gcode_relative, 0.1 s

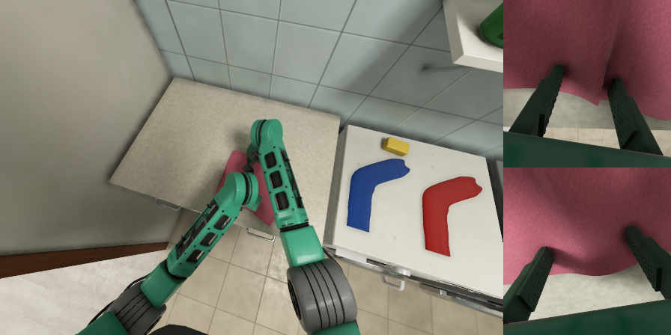R 511 50 877, -5 2 -100, 23 97 1, 90. L 365 70 871, 5 -1 -100, -23 -97 0, 54. Base. Camera 254 16 1542, 35 10 -93, 27 -96 0

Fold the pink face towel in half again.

T1 G91 G1 X-1.0 Y-2.2 Z-1.0 A-0.3 B-0.3 C0.1 S80.4
T2 G91 G1 X-0.3 Y-3.3 Z-1.5 A0.0 B0.0 C0.0 S43.7
